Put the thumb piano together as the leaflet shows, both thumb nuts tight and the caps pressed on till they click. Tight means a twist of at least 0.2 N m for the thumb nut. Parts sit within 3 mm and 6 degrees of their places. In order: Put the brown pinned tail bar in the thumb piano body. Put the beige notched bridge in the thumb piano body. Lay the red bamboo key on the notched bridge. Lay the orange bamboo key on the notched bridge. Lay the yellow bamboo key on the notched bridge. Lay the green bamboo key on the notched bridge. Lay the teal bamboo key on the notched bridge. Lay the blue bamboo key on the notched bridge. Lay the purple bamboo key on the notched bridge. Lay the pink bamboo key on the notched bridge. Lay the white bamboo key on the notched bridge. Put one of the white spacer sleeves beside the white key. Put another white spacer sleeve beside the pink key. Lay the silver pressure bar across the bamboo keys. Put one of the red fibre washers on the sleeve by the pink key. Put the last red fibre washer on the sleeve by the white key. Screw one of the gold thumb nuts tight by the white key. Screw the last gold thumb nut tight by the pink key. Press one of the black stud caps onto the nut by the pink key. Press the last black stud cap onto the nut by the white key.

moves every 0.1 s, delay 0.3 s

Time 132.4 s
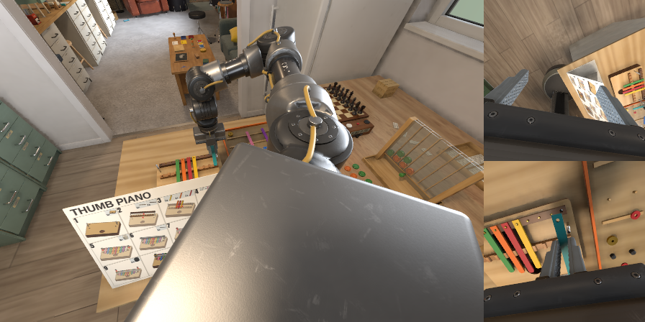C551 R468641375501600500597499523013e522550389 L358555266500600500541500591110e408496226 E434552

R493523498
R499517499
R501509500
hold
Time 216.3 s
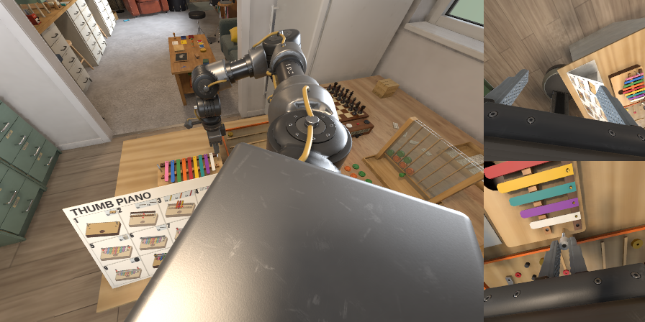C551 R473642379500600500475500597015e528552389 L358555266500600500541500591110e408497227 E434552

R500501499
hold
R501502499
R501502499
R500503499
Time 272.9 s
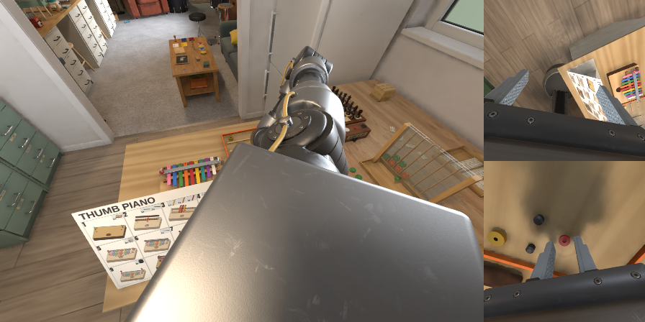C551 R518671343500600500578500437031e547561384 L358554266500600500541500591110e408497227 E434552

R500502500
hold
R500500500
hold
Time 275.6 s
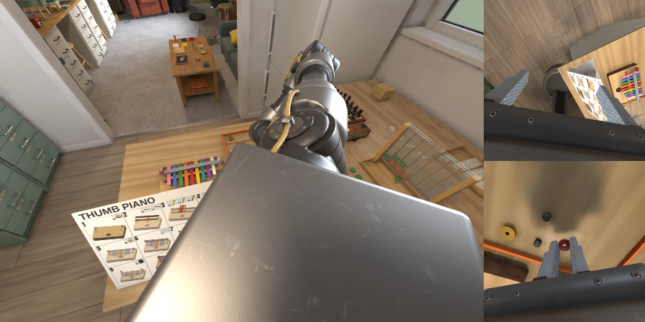C551 R517665344500600500579500439017e551557384 L358554266500600500541500591110e408497227 E434552

R472482528501483500500
R472484527500483500500
R471487525500483500500
R470490523500483500500
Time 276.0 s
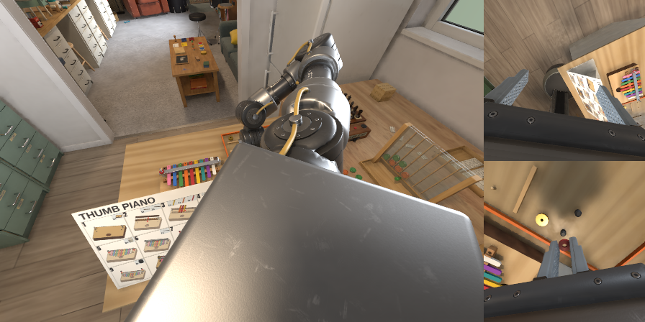C551 R507653355500600500591500458017e552553384 L358555266500600500541500591110e408497227 E434552

R469494521501482500500e475499507
R469498520501483500500
R468498520501483500500
R469498518500483500500
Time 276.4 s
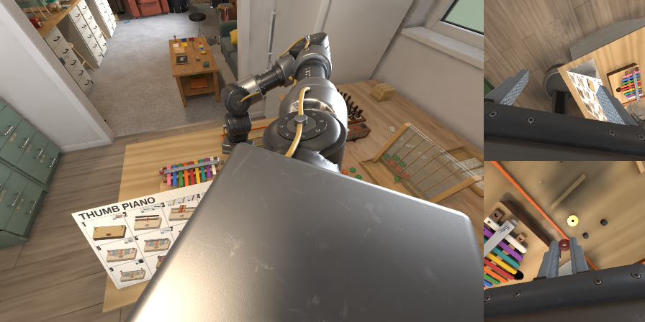C551 R495648366500600499598499482017e546553386 L358554266500600500541500591110e408497227 E434552

R471498517500484501500
R475499515500486500500
R481499512500489500500
R486499508501493500500
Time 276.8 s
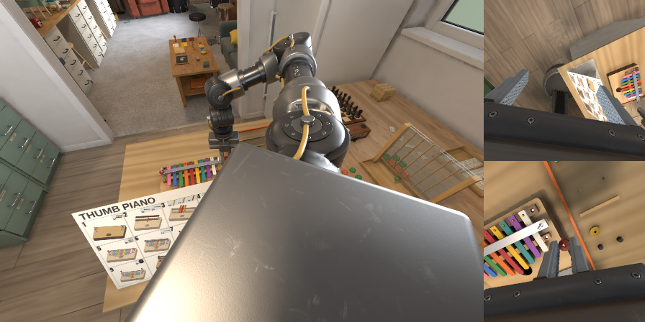C551 R482647374501600500600499508017e535553388 L358555266500600500541500591110e408497227 E434552

R493499503501497501500
hold
hold
hold
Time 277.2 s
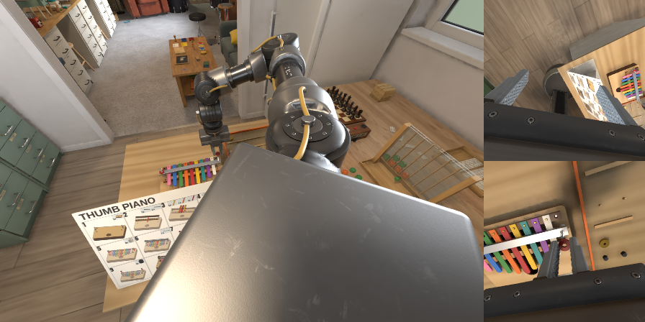C551 R473647379501600500597499524017e528554388 L358555266500600500541500591110e408497227 E434552

hold
R500500500
R500501500
R501504500
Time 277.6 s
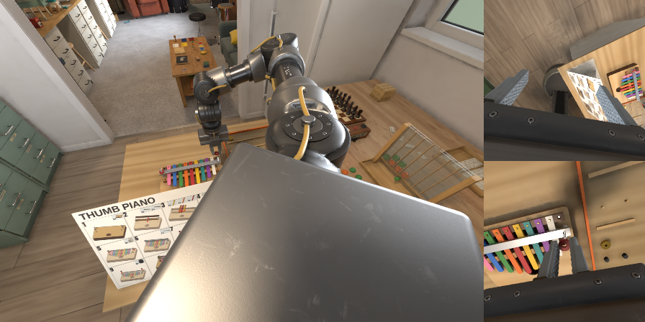C551 R472646380500600500597500525017e527554389 L358555266500600500541500591110e408497227 E434552

R501508500
R501510500
R501511500
R501509500500500500500
R501506499
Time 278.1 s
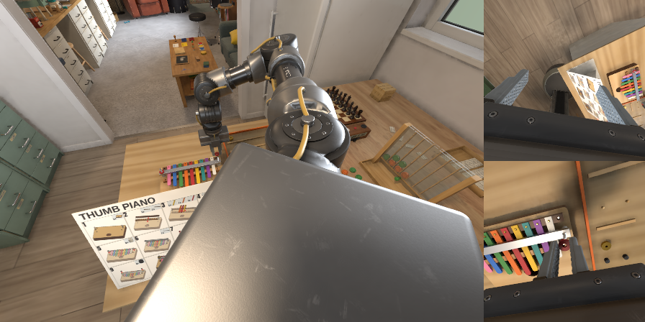C551 R473648380500600500597500525017e527555389 L358555266500600500541500591110e408497227 E434552

R501503499
R500501500
hold
hold
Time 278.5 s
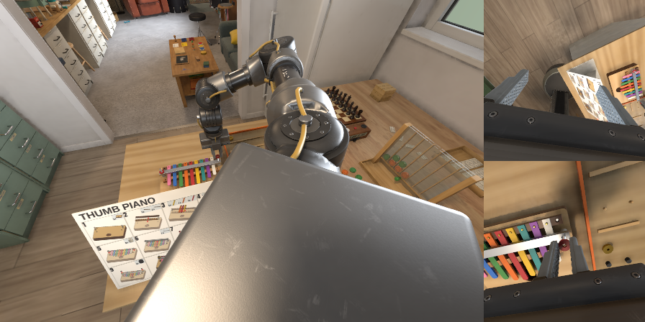C551 R473652380500600500597500525017e527556388 L358555266500600500541500591110e408497227 E434552

hold
R499500499
hold
R499500499
hold
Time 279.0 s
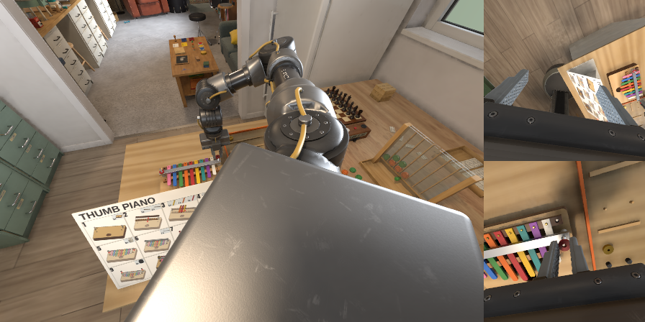C551 R473653380500600500597500525017e526556388 L358555266500600500541500591110e408497227 E434552

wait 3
R500501499
R500502499
R500503500
R501503500
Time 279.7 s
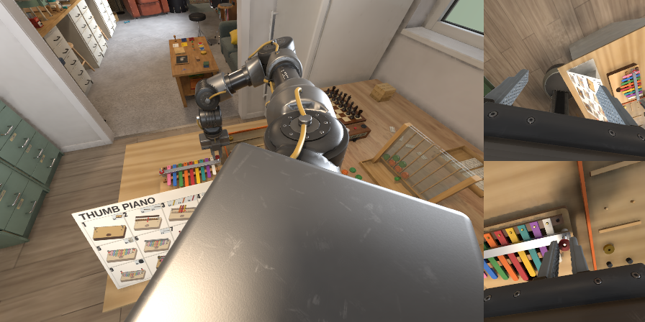C551 R473653380500600500597500525017e526556388 L358555266500600500541500591110e408497227 E434552

R501503499
R500503499
hold
hold
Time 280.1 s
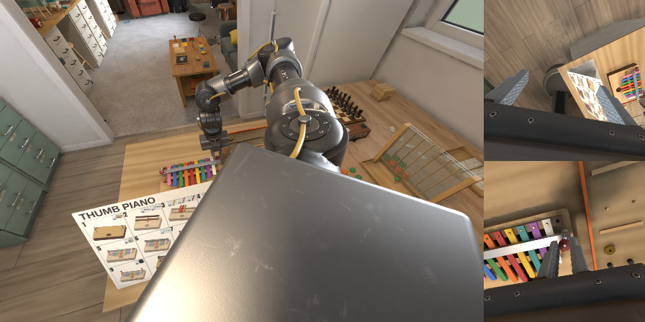C551 R473654379500600500597500525017e526557388 L358555266500600500541500591110e408497227 E434552

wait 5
R500502500
R500504500
R501505500e496499500
R500506500
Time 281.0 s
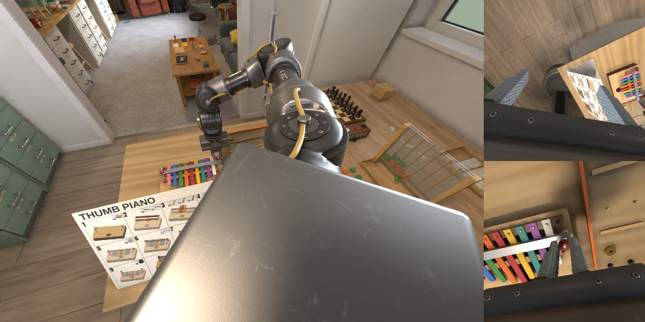C551 R473655379500600500597500525017e525557388 L358555266500600500541500591110e408497227 E434552

R500506500
R500506499
R500504499
R501503500
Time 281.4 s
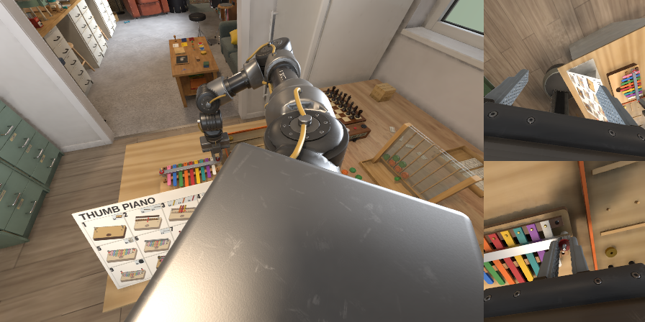C551 R473657380500600500597500525017e525557388 L358555266500600500541500591110e408497227 E434552

hold
hold
hold
R500500499500500499514
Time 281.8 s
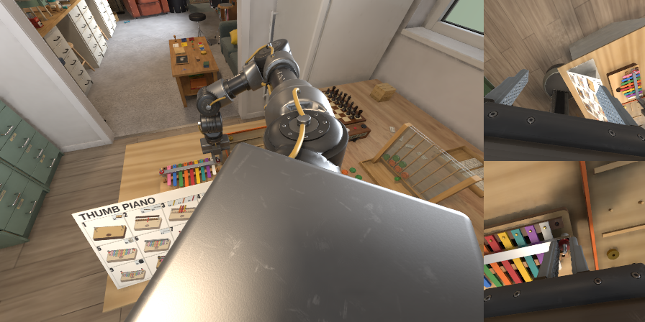C551 R473659379500600500597500525017e524558388 L358555266500600500541500591110e408497227 E434552

R500500499500500499509
hold
R500499500
hold
hold
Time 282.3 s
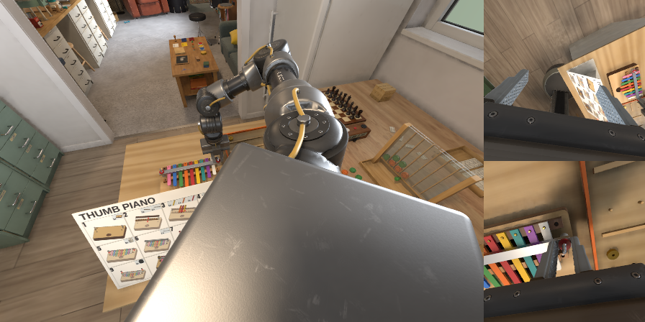C551 R473659379501600500597499525030e524558388 L358555266500600500541500591110e408497227 E434552

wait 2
R500493500
R500485500
R500482499
R500483499
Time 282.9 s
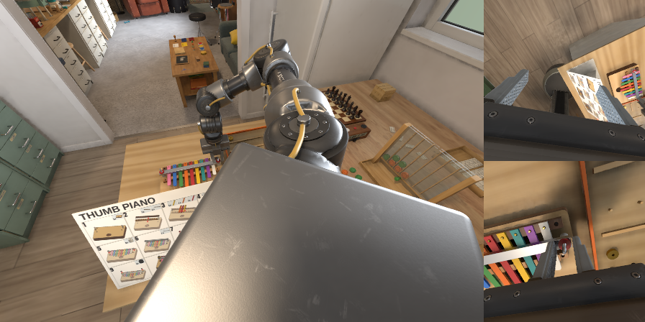C551 R473659379501600500597499525026e524558388 L358555266500600500541500591110e408497227 E434552

R500487499
R500491500
hold
R500498500
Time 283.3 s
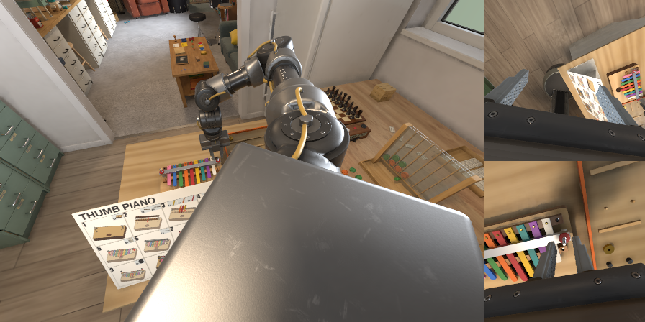C551 R473652379501600500597499525026e525556389 L358555266500600500541500591110e408497227 E434552

hold
hold
R501499499500495500500
R503498499500491500500
R505496498499486501500
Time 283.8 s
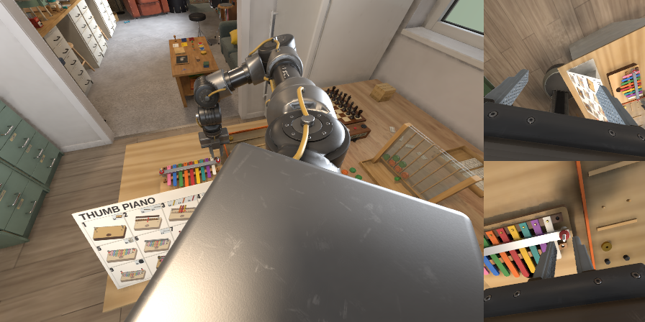C551 R473650379501600500597499525026e526555389 L358555266500600500541500591110e408497227 E434552

R506496497499483500500
R507496497500482500500
R508497497500481500500
R508498497500481500500
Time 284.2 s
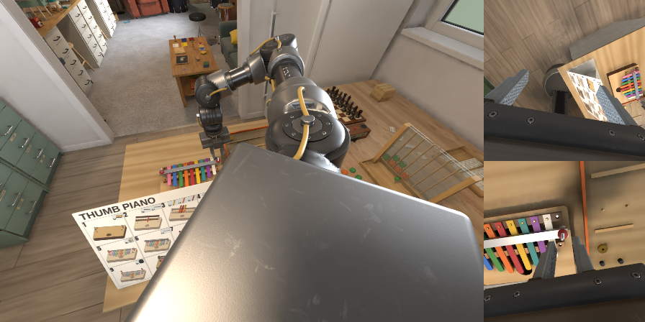C551 R474649379501600500593500536026e528554388 L358555266500600500541500591110e408497227 E434552

R508500497500481500500
R509501497500482500500
R509501496500482500500
R509501496500482500500
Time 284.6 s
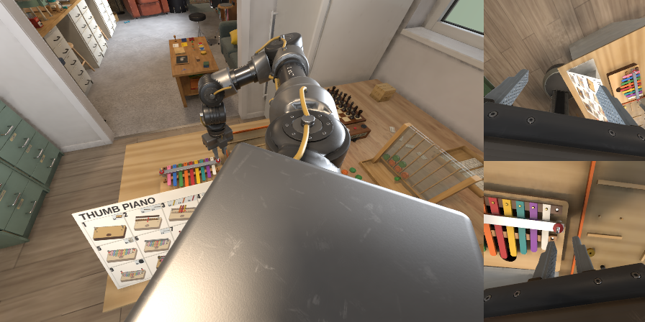C551 R477648378501600500580500560026e531554388 L358555266500600500541500591110e408497227 E434552

R509502496500481500500
R510502496500481500500
R511502496500481500500
R511503496500481500500
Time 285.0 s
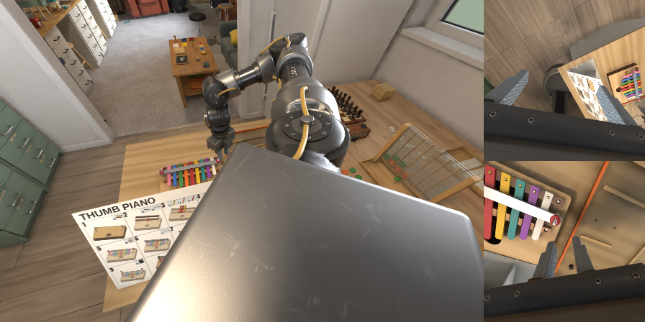C551 R481648376501600500561500579026e534554388 L358555266500600500541500591110e408497227 E434552

R510504496500482500500
R510504496499482500500
R510503495499482500500
R510504495500481500500
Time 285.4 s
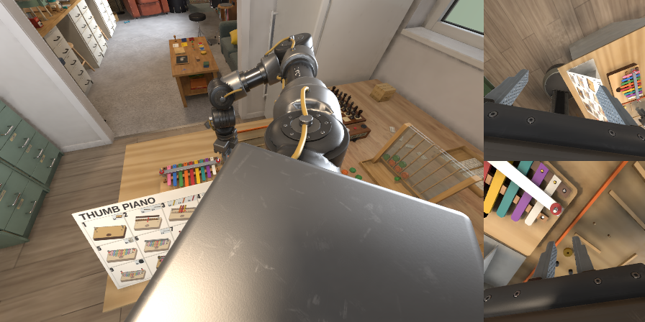C551 R485650375501600500537500593026e537554387 L358555266500600500541500591110e408497227 E434552

R510504496500481500500
R511504496500482500500
R510503496500482500504
R510504496500481500500
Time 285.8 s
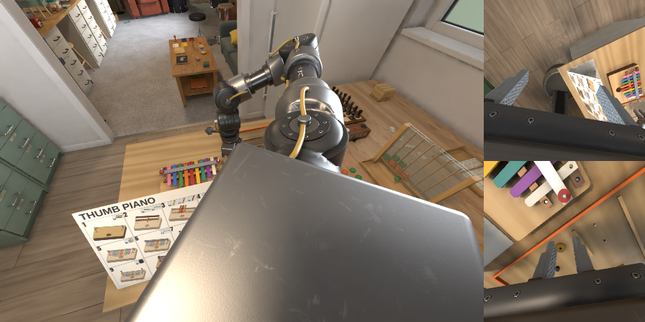C551 R489651373501600500510500599026e541554387 L358555266500600500541500591110e408497227 E434552

R509504496500482500500
R509505495500482500500
R508505495500481500500
R508505495500481500500
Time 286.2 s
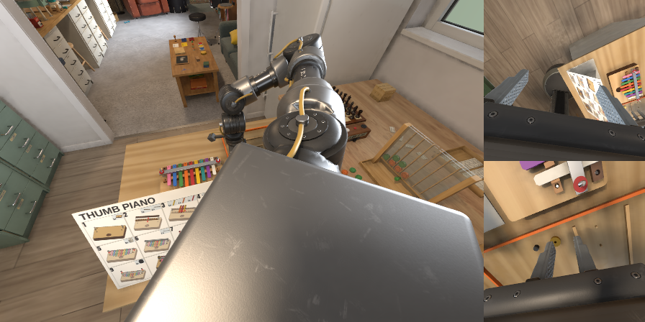C551 R493653371501600500483500599030e544554386 L358555266500600500541500591110e408497227 E434552

R507505495499482500500
R506506495499482501505
R506507496500482501504
R506506496500481500500
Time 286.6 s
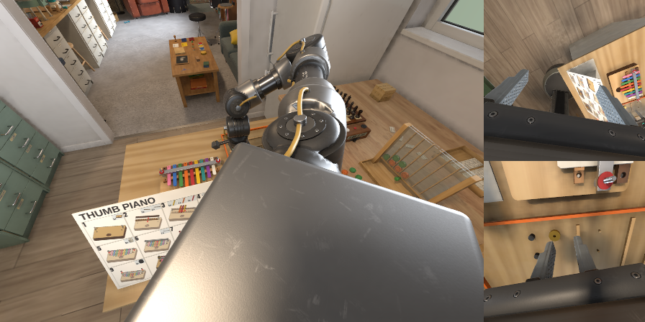C551 R497655369501600500457500590030e546554386 L358555266500600500541500591110e408497227 E434552

R506507495500481500500
R505508495500482500503
R505509495500482500505
R505510496500483500500
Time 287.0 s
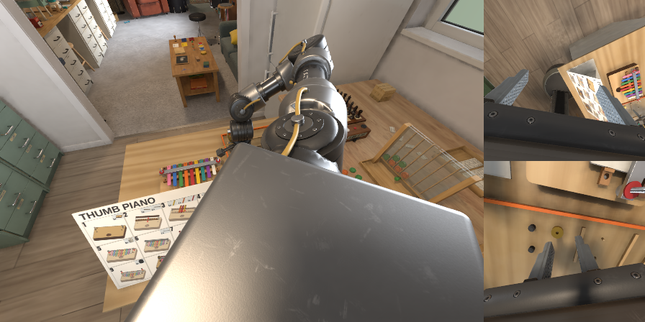C551 R500658368500600500435500576034e547555385 L358555266500600500541500591110e408497227 E434552

R504512496500485500500
R502514498500491500500
R501514499e492502503
R500509499500499500500
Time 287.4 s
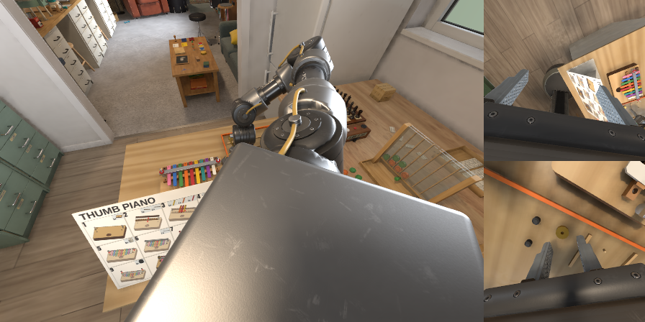C551 R502662366500600500417500556039e547556385 L358555266500600500541500591110e408497227 E434552

hold
hold
hold
hold
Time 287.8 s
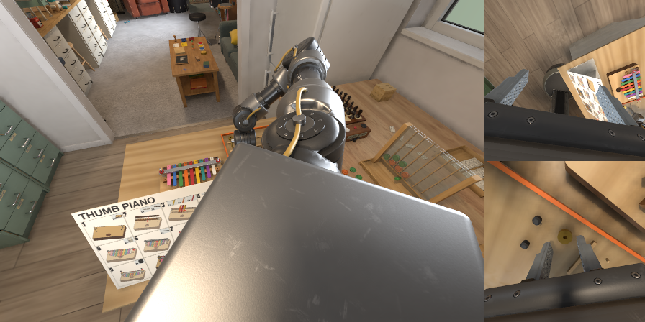C551 R502666365500600500413500548039e544557386 L358554266500600500541500591110e408497227 E434552

R500502500500500501503
R500506500500501501496
R500509500
R500511500
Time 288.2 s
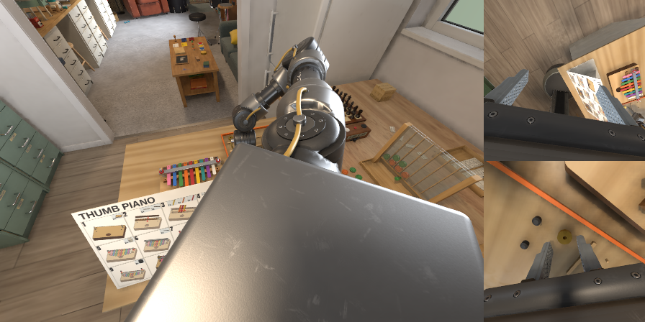C551 R502666365500600500412500548039e544557386 L358554266500600500541500591110e408497227 E434552

R500512500
R501511500
R500508500
R501506500
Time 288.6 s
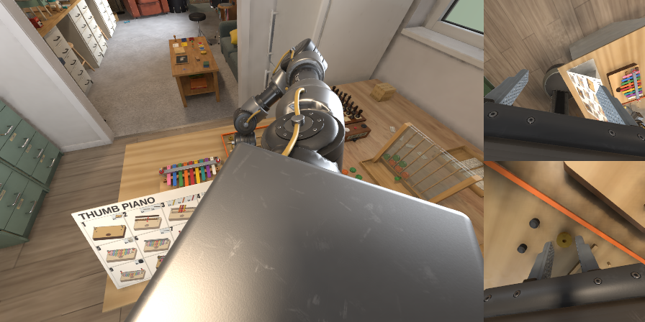C551 R502670365500600500413500549035e543558386 L358554266500600500541500591110e408497227 E434552

hold
hold
hold
R499499499500500500494
